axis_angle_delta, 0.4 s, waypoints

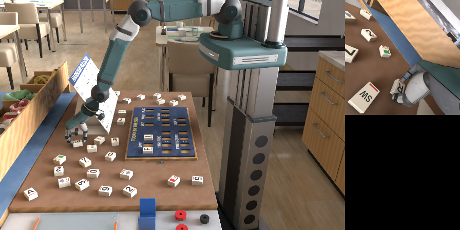R 687 -30 822, 0 -5 -100, 100 0 0, 21, tips 15 22 124, 15 71 125, 7 43 67. Base. Camera 635 1239 1540, -25 -86 -44, -96 27 2

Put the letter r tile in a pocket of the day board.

position: -0.1 -0.1 -0.1; rotation: 0.59 -0.16 -0.79 36.8; gripper: 0.6; thumb: 0.0 0.5 0.0; index: 0.1 -0.5 -0.1; middle: 0.0 0.0 0.0
base: 0.0 0.0 0.0
